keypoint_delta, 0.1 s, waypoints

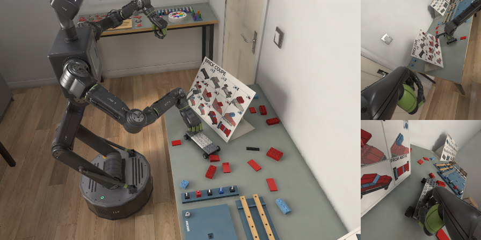R 31 1028 1028, 7 100 -2, 59 -6 -81, 0, tips 17 42 102, 20 54 104, 7 44 64, -10 41 57, -21 41 52. L -157 737 1527, 0 100 0, -85 0 53, 0, tips 17 -42 106, 20 -51 108, 7 -45 64, -10 -42 57, -21 -42 52. Base. Camera 1061, -3 68 74, 100 5 0

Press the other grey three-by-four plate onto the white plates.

R500506501499499501499499501t501502500i500497500m500501499r500500500l500500500 L500500501500500499500500499t504480485i504518486m500500500r500500500l500500500 B500500500
